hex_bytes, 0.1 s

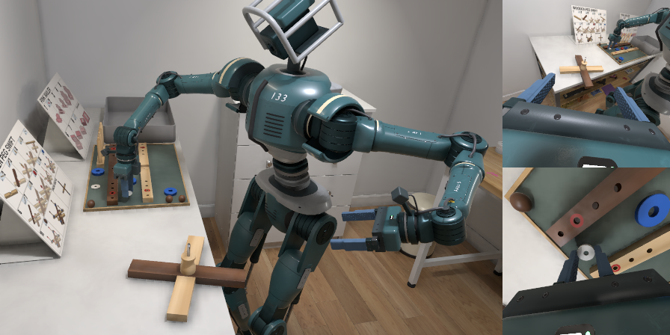R -366 752 1254, 0 100 0, 13 0 99, 31. L 248 494 736, -86 37 36, 39 0 92, 110. Base. Camera 796, 4 44 90, 100 -10 0

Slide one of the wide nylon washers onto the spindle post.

7467457AB800800800FFF800800800800800800000800800800
